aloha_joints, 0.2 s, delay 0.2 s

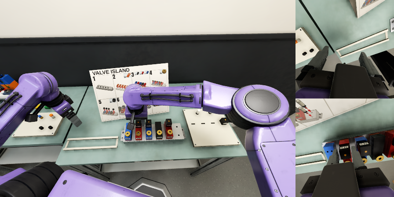R joints 109 -7 72 85 -44 -86 95, 392 138 92, 0 0 -100, 28 -96 0, 39. L joints 135 115 63 132 -34 -147 62, 311 437 148, 0 0 -100, -32 -95 0, 92. Torso joints 714. Base. Head 14 49. Camera 126 20 607, 64 16 -75, 25 -97 0
[2.349, 1.999, 1.099, 2.306, -0.599, -2.561, 1.075, 0.98, 1.897, -0.128, 1.257, 1.484, -0.765, -1.504, 1.657, 0.42, 0.714, 0.000, 0.000, 0.000, 0.249, 0.848]

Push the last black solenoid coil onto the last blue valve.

[2.349, 1.998, 1.098, 2.305, -0.598, -2.560, 1.076, 0.98, 1.959, -0.106, 1.289, 1.491, -0.690, -1.556, 1.658, 0.42, 0.713, 0.000, 0.000, 0.000, 0.249, 0.848]
